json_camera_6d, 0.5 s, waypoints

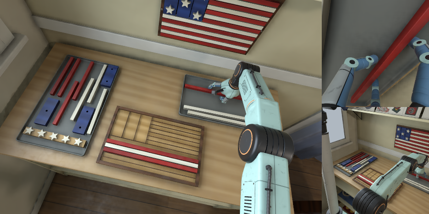R 317 -52 962, -8 33 94, 20 -92 34, 87, tips 0 -2 144, 66 39 146, -66 38 147. Base. Camera 1647, 10 -46 -88
{"arm": {"position": [0.317, -0.052, 0.962], "rotation": [-0.977, -0.211, -0.006, 0.197, -0.920, 0.340], "gripper": 0.087, "thumb": [0.000, -0.002, 0.144], "index": [0.066, 0.039, 0.146], "middle": [-0.066, 0.038, 0.147]}, "base": [0.000, 0.000, 0.000]}

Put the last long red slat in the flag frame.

{"arm": {"position": [0.313, -0.024, 0.940], "rotation": [-0.979, -0.202, -0.006, 0.176, -0.867, 0.466], "gripper": 0.087, "thumb": [0.000, 0.003, 0.141], "index": [0.066, 0.039, 0.146], "middle": [-0.066, 0.039, 0.147]}, "base": [0.000, 0.000, 0.000]}
